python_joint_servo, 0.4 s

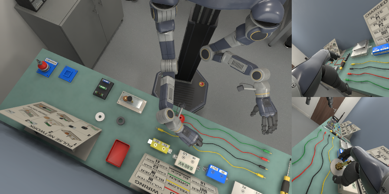R joints -27 35 22 64 39 -70 -67, 567 71 97, 13 33 -94, 35 87 35, 50, tips 15 13 124, 24 78 125, 6 76 125, -10 43 56, -22 42 51. L joints -86 24 127 129 13 -54 -33, 431 352 192, 46 19 -87, -80 -32 -50, 96, tips 15 12 123, 21 -106 124, 4 -106 125, -13 -107 122, -28 -104 102. Torso joints 630. Base. Camera 768 -118 1181, -33 -9 -94, -23 97 -2
right.servo_j([-0.467, 0.616, 0.382, 1.120, 0.684, -1.224, -1.178])
right.gripper.move(0.050)
right.move_thumb(0.015, 0.013, 0.124)
right.move_index(0.024, 0.078, 0.125)
right.move_middle(0.006, 0.076, 0.125)
right.move_ring(-0.010, 0.043, 0.056)
right.move_little(-0.022, 0.042, 0.051)
left.servo_j([-1.508, 0.417, 2.208, 2.254, 0.226, -0.940, -0.584])
left.gripper.move(0.096)
left.move_thumb(0.015, 0.012, 0.123)
left.move_index(0.021, -0.106, 0.124)
left.move_middle(0.004, -0.106, 0.125)
left.move_ring(-0.013, -0.107, 0.122)
left.move_little(-0.028, -0.104, 0.102)
torso.move(0.630)
base.move(0.000, 0.000, 0.000)

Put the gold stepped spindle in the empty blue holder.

right.servo_j([-0.466, 0.611, 0.388, 1.132, 0.705, -1.225, -1.187])
right.gripper.move(0.034)
right.move_thumb(0.016, 0.029, 0.122)
right.move_index(0.023, 0.070, 0.124)
right.move_middle(0.006, 0.070, 0.124)
right.move_little(-0.021, 0.041, 0.051)
